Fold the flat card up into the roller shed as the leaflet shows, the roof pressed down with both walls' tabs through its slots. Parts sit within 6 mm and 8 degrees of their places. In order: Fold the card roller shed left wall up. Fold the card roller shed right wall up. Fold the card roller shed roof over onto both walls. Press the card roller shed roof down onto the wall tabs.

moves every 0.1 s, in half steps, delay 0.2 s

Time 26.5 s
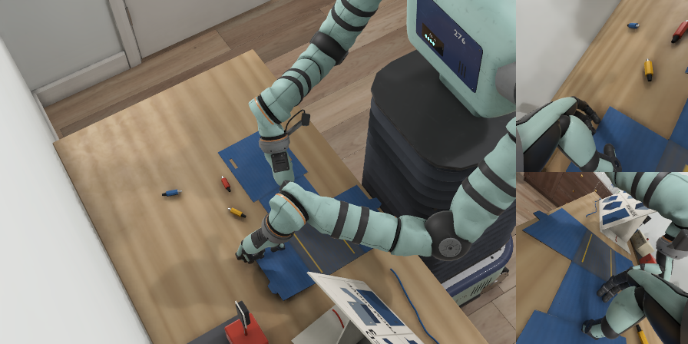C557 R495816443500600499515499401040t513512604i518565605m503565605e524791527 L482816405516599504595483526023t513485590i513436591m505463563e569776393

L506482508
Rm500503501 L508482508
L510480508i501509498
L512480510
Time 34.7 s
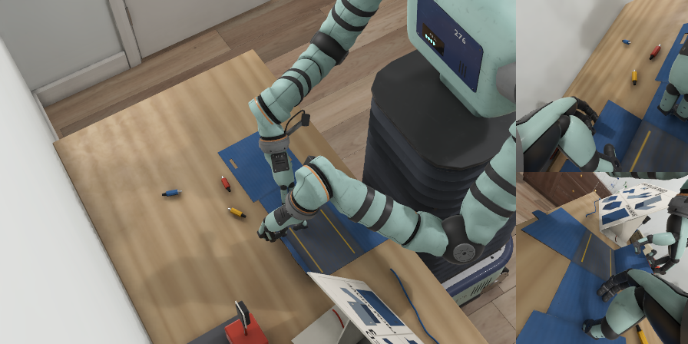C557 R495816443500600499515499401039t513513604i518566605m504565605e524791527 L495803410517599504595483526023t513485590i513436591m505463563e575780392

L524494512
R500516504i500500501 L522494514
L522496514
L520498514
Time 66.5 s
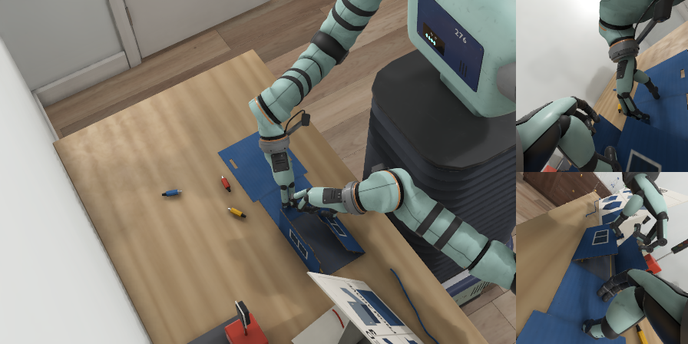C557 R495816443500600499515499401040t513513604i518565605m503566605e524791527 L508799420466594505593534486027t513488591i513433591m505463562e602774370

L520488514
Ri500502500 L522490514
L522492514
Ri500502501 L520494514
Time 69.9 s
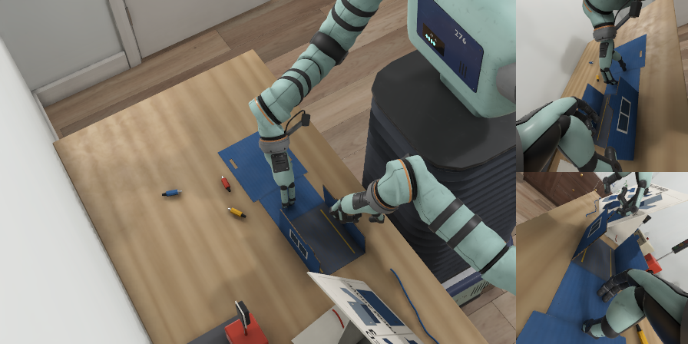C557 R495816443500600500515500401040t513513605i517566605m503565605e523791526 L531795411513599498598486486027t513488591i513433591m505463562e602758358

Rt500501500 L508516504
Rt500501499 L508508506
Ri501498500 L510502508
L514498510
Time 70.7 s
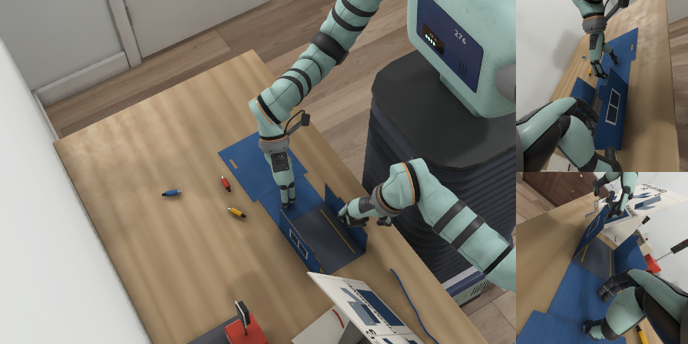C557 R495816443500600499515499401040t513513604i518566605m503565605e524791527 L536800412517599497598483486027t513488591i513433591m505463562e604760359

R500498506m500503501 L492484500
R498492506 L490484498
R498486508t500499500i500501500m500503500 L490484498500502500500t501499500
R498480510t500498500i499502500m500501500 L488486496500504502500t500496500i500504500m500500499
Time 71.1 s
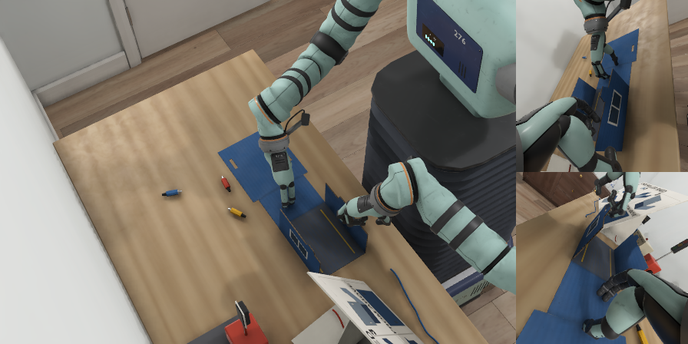C557 R495816443500600499515499401039t513514604i518565605m504567605e524791527 L535799412518598498597482486027t513488591i513433591m505463562e603759358

R494480514500498500500t500497500i499503500 L486490494502506502500t501498500i500502500m500501500
R490484520498496500500t500495500i500504500m500501500 L484494490502508504500t500496499i500504499m500500499
R488486524498494498500t500497500i500503500m500500499 L480494486500510506500t501489498i502510497m500500498
R483486530498494498500t500494500i500506500m500504500 L480496486500512506500t500497500i500504500m500499500
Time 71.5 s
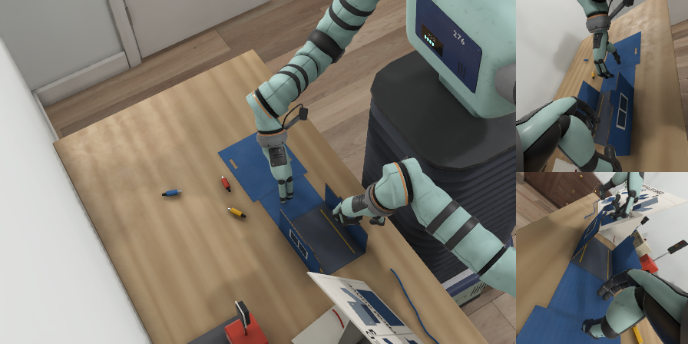C557 R493813445500600500515500401042t513513605i518566605m504569606e522790528 L532796411517599498597483483024t513486591i513436591m505464562e601757358

R481488534496494500500t500498500i500502500m500502500e492494520 L480498488502512506500t501497501i500504502m500500501
R479490534496494500500t500493500i500507500m500507500 L478504486502512508500t501501501i500502502
R479492536498494498500t500497500i500502500m500502500 L478508486502514510500t501497500i501504500
R479494536498494498500t500493500i500507500m500507500 L482514486504514510500t501492500i501505500
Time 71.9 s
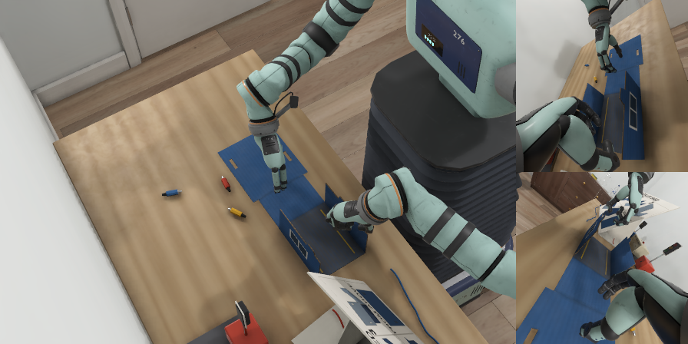C557 R490810451501600497520497402051t513508605i518571605m504571606e520789533 L527796407513599498596487475015t514480590i514442591m505463562e602756357

R481496532t500497500i500502500m500502500 L484518488504512510500t500494500i500505500
R481496530498498500500t500493500i500507500m500507500e500498516 L490520492502508508500t500492500i500505500
R483498530496496500500t500497500i500503500m500503500 L496522494500506506500t500499500i500505500
R483498532t500494500i500506500m500506500 L498524498500504504500i501505500
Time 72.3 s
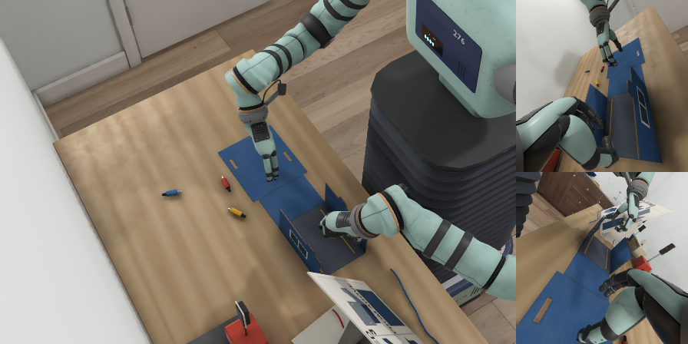C557 R485809459502600496523495403062t512502605i518577605m504577606e517787539 L522799404505600500593495465007t515475591i515447592m505464562e604758358

R483498530498498500500t500497500i500503500 L498526500502504504500t500500499i501505500
R484500528498498498500t500496500i500504500m500505500 L498526500t500498500i501505500
R484500528498498498500t500497500i500503500 L500528500500502502500t500496500i500505500
R484500526498498500500t500497499m500503499 L502526500t500496500
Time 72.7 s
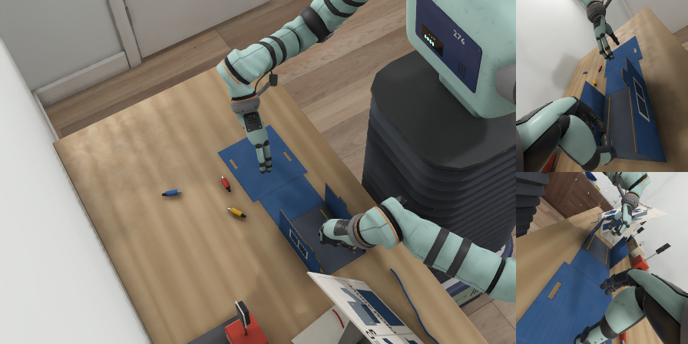C557 R481809465502600493526493404074t512496605i518583605m503583606e517786543 L521805403502600500592499461002t515473590i516453592m505464562e606761360

R484500526498498500500t500497499i500502499m500503499 L504522500t500496500e508518512
R484500526498498500500m500502500 L504520502t500496500
R486500524498498500500m500502500 L502520502t500496500
R488502522t501498500i500504499e502500504 L500520502t500495500i500501499
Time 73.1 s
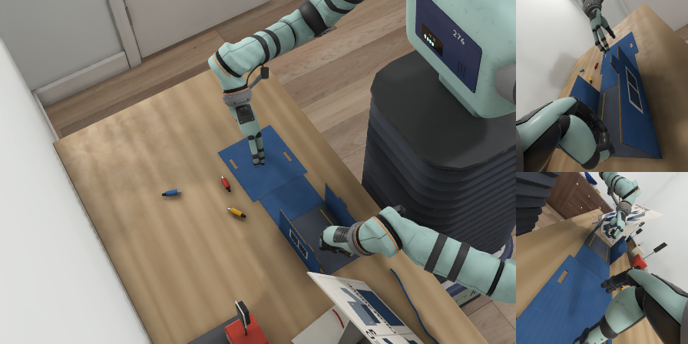C557 R477809471503600491527491404080t512492604i518586605m503587605e516785546 L521811403501600500592499460000t515469591i516457592m505464562e608765362

R488502520498500500500i500504499 L500518500t501495497i502506496m500500499
R490500518i500504499m500501501 L502516500t502488491i503513490m500500498
R490500516498500500500m500501500 L502512502t504481485i504519483m500500497
R494500510 Lt504480484i503519483m500500497
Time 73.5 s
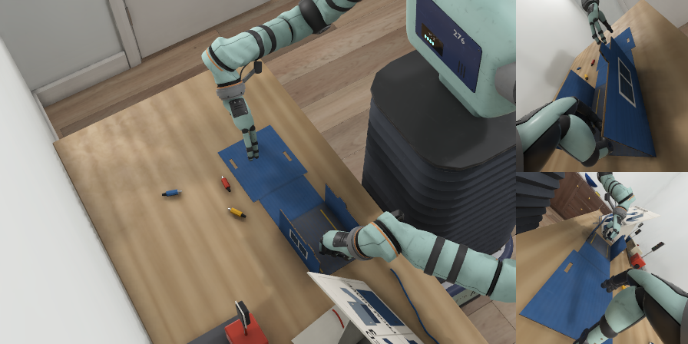C557 R474810475503599490528489405080t513490603i518587605m503589605e517784548 L521816403501600501592499460000t515465591i517457592m505464562e608767364

L502500500t505480484i504519482m500500497
Lm500500497
hold
Lm500500497
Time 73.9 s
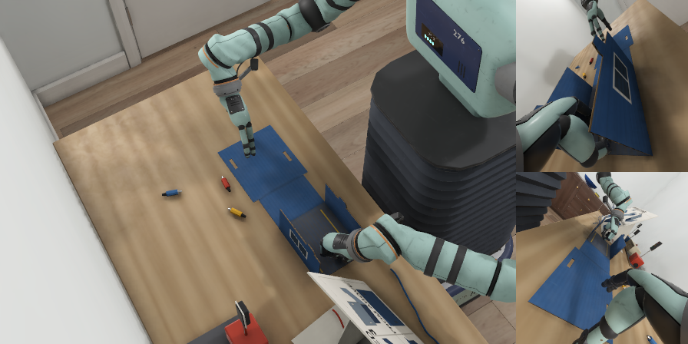C557 R472811478504599489528488405080t513490603i518588605m503589605e516784549 L521818403501600500592499460000t513464590i516458591m505463558e608768364

hold
L502496502m500500498
Lm500499498
L502496500
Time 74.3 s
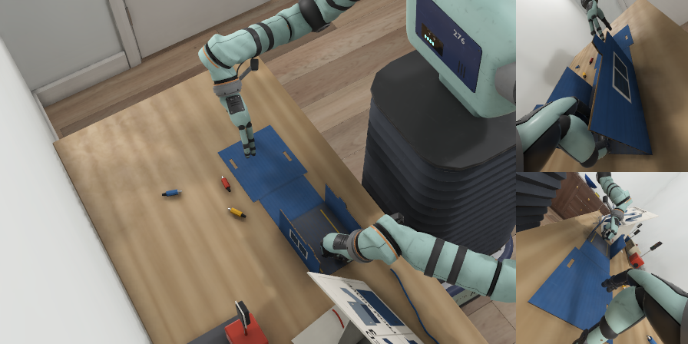C557 R472811477503599489528488405080t513490603i518588605m503589605e516784549 L521818403501600500592499460000t513464590i516458591m505463555e608768364

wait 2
Lm500500499
hold
L502502502
L502508502
L502512500
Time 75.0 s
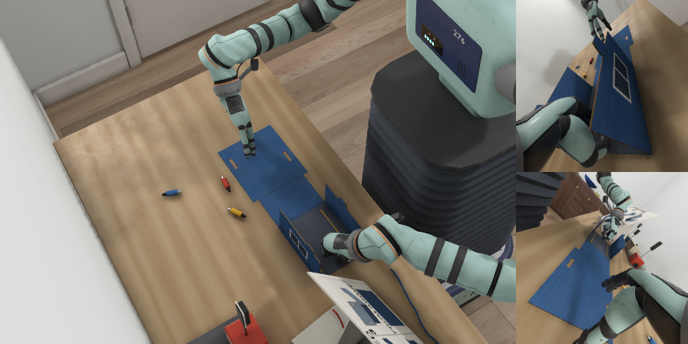C557 R472811477503599489528488405080t513490603i518588605m503589605e516784549 L521818403501600500592499460000t513464590i516458591m505462552e608768364

L502512500
L502512500
L502512500500500500500
Li505519483
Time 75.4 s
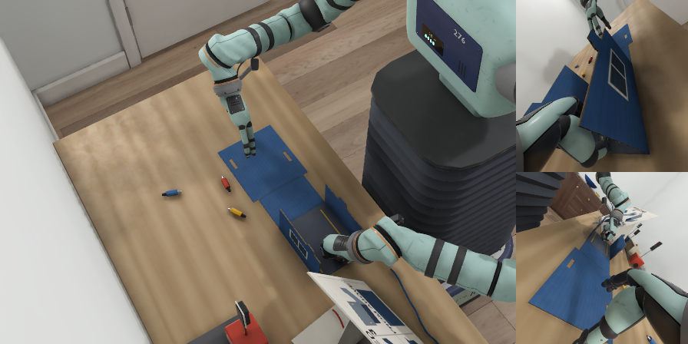C557 R472811478503599489528488405080t513490603i518588605m503589605e516784549 L521820403500600501592500460000t513464590i516458591m505462552e608769365

hold
hold
hold
L502510500
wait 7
Ri499501500m500493500
Ri497501499m500475495
Ri496501499m501456478
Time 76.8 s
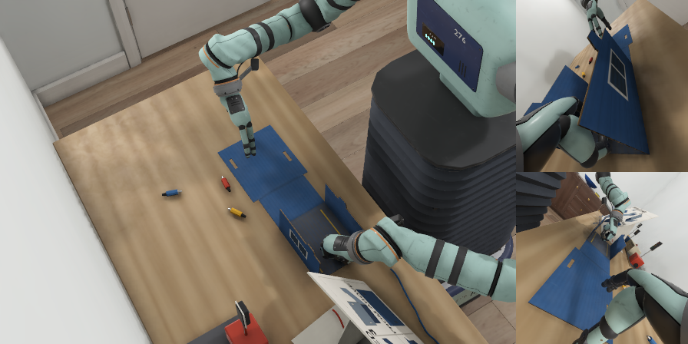C557 R472811477503599489528488405080t513490603i518588605m503589605e516784549 L521820403500600501592500460000t513465589i516459591m505462552e609769365

Ri496501500m502457461
Rm501474464
Rm500491480
Rm501498493
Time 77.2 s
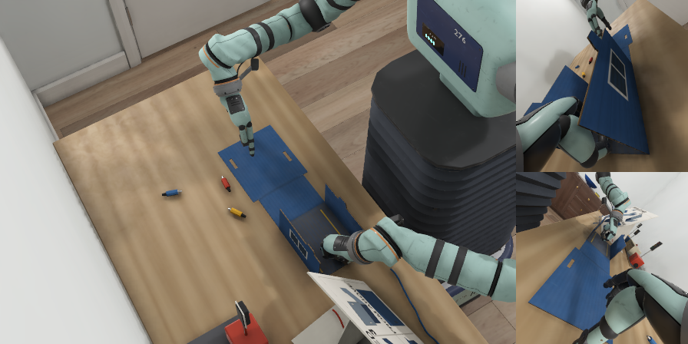C557 R472811477503599489528488405065t513490603i514589604m504545584e516784549 L521820403500600501592500460000t513465589i516459591m505462552e609769365

hold
hold
Rm500500499
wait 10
R500500502t500502501i500499501
R498504504t500507501i500497501
R498506504i500495501
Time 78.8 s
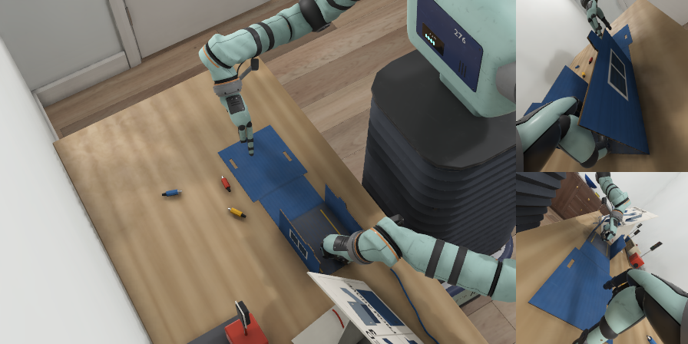C557 R472811477503599489528488405059t513490603i513587604m505536562e516784549 L521820403500600501592500460000t513465589i516459591m505462552e609769365

R498506504498500498500t500506500i500494498
R500508504t500507497i500495498
R500508502t500509492i500494493
R500510502t500508491i500491488
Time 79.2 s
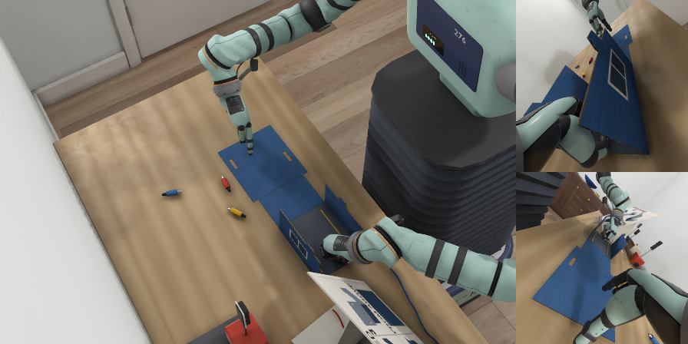C557 R472812478504599488528487405050t513496604i513581605m505536562e517784549 L521820403500600501592500460000t513465589i516459591m505462552e609769365

R500510502t499503493i500489489
R500510502i500496494
R500510500i500497498
R502508500i500498499
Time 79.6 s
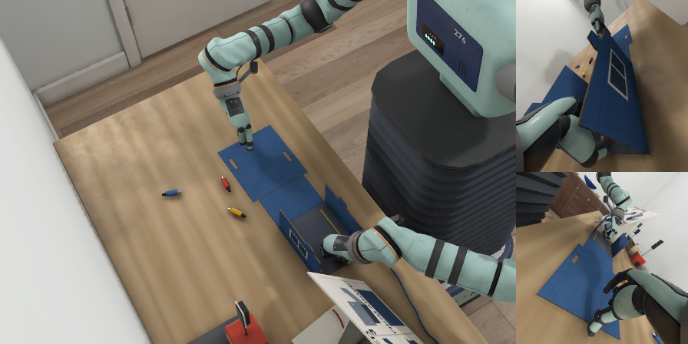C557 R472815479504599488528487405027t507515603i513570594m505539562e518785549 L521820403500600501592500460000t513465589i516459591m505462552e609769365

R502508500
R500514500t502497498i500495499
R500506500t501507505i502488497m500500498
R500504500t501521503i503482493m500500497
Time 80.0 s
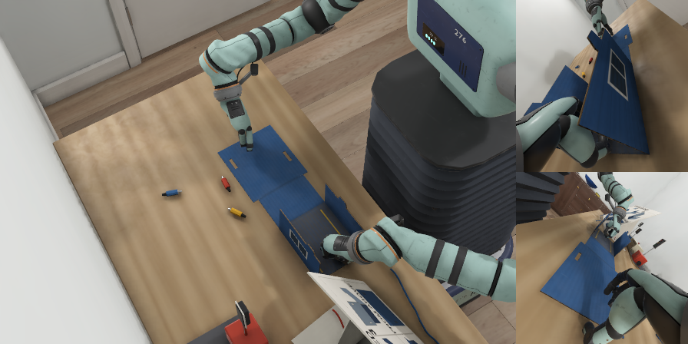C557 R472817479504599488528487405030t513508598i513567591m505536562e518785548 L521820403500600501592501460000t513465589i516459591m505462552e608769365

R500510500t503530494i504480490 L502510500
Rt503529490i502488495m500500497
Rt500486494i497516506m500500502 L502512500
Rt500484490i497520507m500500502
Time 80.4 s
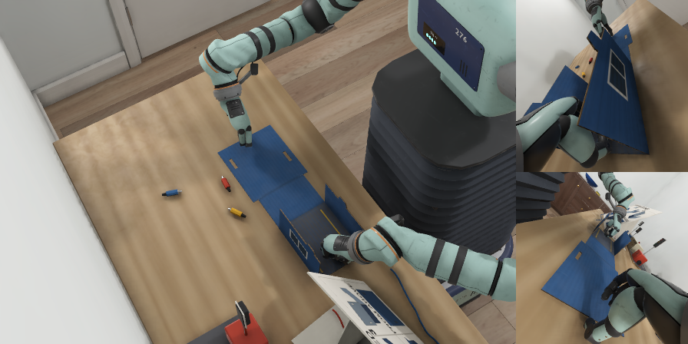C557 R472817479504599489528488405008t513522600i516549585m505536560e518785548 L521820403500600501592500460000t513465589i516458591m505462552e608769365

R504498494t500483491i497518506
Rt500492494m500500502 L504510500
R500498500t500501499
R500500500t500502500
